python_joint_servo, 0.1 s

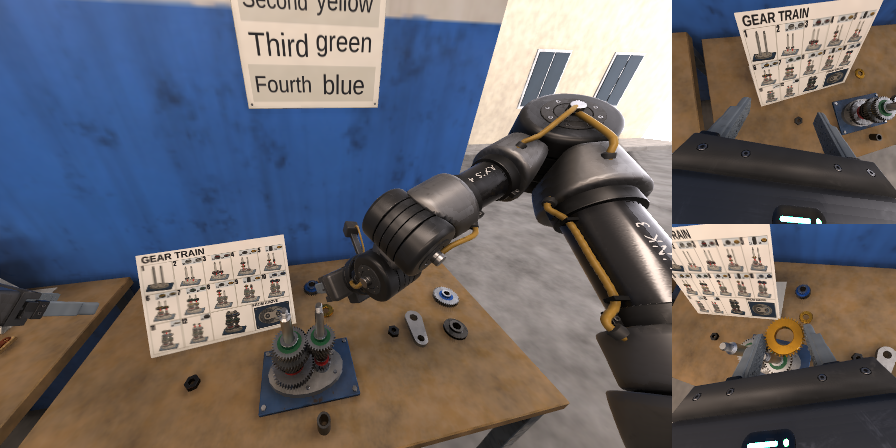R joints 120 20 -106 136 -68 -29 3, 504 -83 1083, 65 27 -71, 39 -92 0, 53. L joints 138 76 -120 122 -61 3 -66, 514 410 1115, 59 -27 -77, -41 -91 0, 88. Torso joints 726. Base. Head -11 30. Camera 139 -17 1448, 85 -17 -50, -20 -98 0
right.servo_j([2.097, 0.348, -1.850, 2.382, -1.194, -0.509, 0.061])
right.gripper.move(0.053)
left.servo_j([2.403, 1.325, -2.087, 2.127, -1.069, 0.054, -1.143])
left.gripper.move(0.088)
torso.move(0.726)
base.move(0.000, 0.000, 0.000)
head.move(-0.199, 0.522)

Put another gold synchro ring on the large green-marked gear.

right.servo_j([2.166, 0.157, -1.841, 2.332, -1.226, -0.451, 0.253])
right.gripper.move(0.036)
left.servo_j([2.403, 1.327, -2.087, 2.126, -1.069, 0.055, -1.145])
